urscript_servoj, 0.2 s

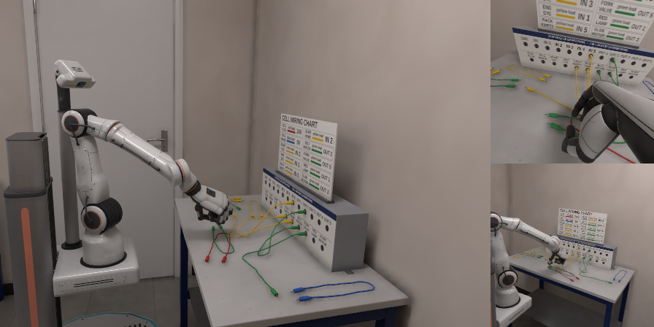R joints 35 -18 135 36 48 -53, 477 -92 58, 11 41 -91, 96 -29 -1, 9, tips 24 45 155, 25 89 157, 9 62 105, -14 57 94, -30 55 84. Torso joints 284. Base. Camera 77 -1394 573, 37 91 -20, 93 -37 4
servoj([0.6045, -0.3154, 2.3649, 0.6315, 0.8457, -0.9328])
rq_move(238)
set_thumb([0.024, 0.045, 0.155])
set_index([0.025, 0.089, 0.157])
set_middle([0.009, 0.062, 0.105])
set_ring([-0.014, 0.057, 0.094])
set_little([-0.030, 0.055, 0.084])
set_torso([0.284])
set_base([0.000, 0.000, 0.0000])

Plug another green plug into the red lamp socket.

servoj([0.5922, -0.3081, 2.3899, 0.6715, 0.8087, -0.9516])
set_ring([-0.014, 0.058, 0.094])
